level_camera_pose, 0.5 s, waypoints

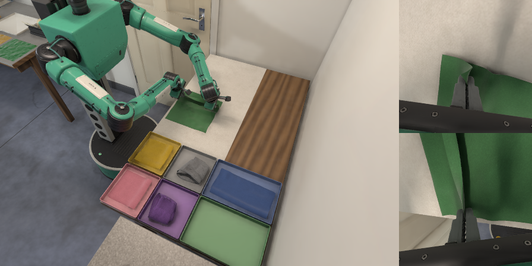R -102 975 1051, 20 89 42, -37 46 -80, 3. L 88 975 961, 19 89 42, -38 46 -80, 2. Base. Camera 1013, 0 79 61, 100 0 0
R474744513520589542463546420003 L522744490519589542462546420002 B500500500

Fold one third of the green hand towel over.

R474747512520589542463546420005 L521747489520588543463547420000
